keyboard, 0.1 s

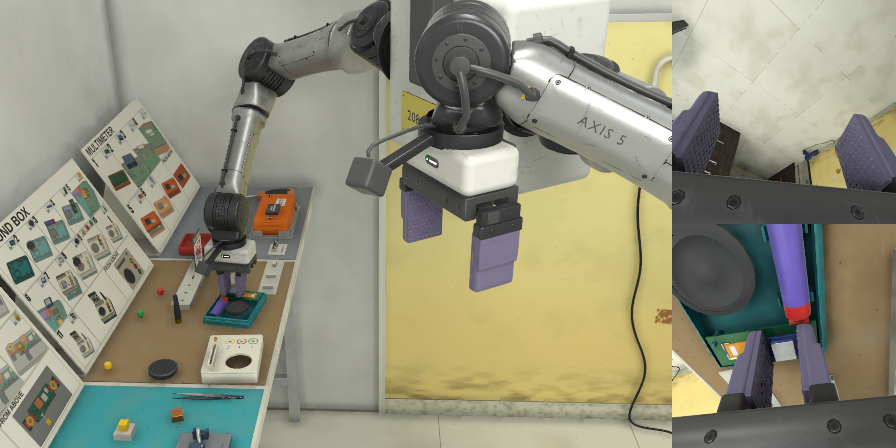R -233 812 1434, 0 100 0, -97 0 22, 23. L 98 316 619, 0 100 0, -46 0 89, 94. Base. Camera 847, -1 42 91, 100 2 0

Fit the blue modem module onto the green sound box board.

R> x9
